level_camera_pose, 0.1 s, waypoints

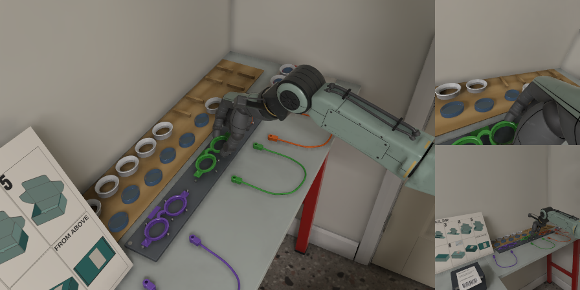R 7 642 742, -39 91 -10, -28 -2 96, 25, tips 20 25 149, 20 85 150, 8 53 76, -13 51 67. Base. Camera 1428, 0 66 75, 100 0 0
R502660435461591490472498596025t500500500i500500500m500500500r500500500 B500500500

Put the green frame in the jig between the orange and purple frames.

R502662436459591491471497596010t500510499i501491498r500499501
